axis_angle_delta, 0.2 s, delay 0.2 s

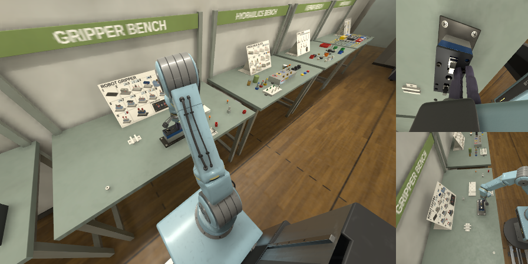R 529 -130 96, 0 0 -100, -88 -48 0, 7. Base. Camera 2 135 666, 54 -42 -73, -62 -78 0

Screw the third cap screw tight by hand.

position: 0.0 0.4 0.1; rotation: 0.00 0.00 1.00 30.6; gripper: 2.2
base: 0.0 0.0 0.0
